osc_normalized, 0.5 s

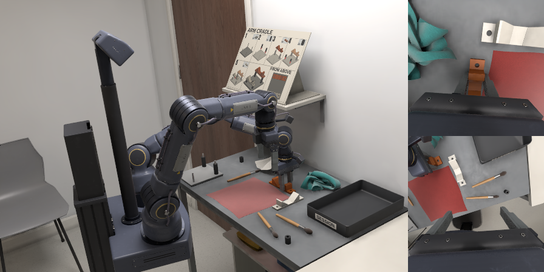R 462 -189 242, 0 0 -100, 0 -100 0, 110. L 616 -3 19, 0 0 -100, -97 -26 0, 32. Base. Camera -104 -1548 913, 23 91 -35, 95 -28 -11

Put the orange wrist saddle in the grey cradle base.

[0.000, 0.000, 0.000, 0.000, 0.000, 0.000, -1.00, -0.003, -0.005, 0.038, 0.000, 0.000, 0.000, 0.99, 0.000, 0.000, 0.000]
